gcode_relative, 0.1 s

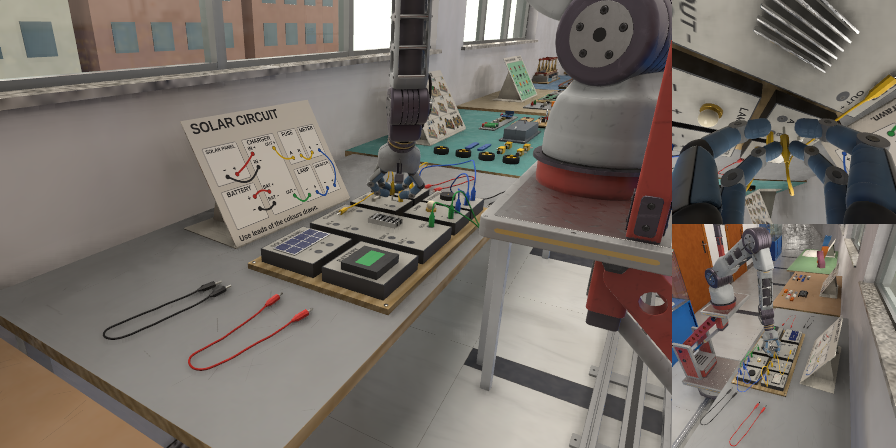R 618 -233 87, 28 -39 -88, 87 49 6, 22, tips 18 -20 131, 18 18 128, -18 13 146, -18 -10 144. Base. Camera 128 772 451, 51 -78 -37, -84 -54 -1

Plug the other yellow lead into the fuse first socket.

G91 G1 X0.3 Y-0.3 Z-1.3
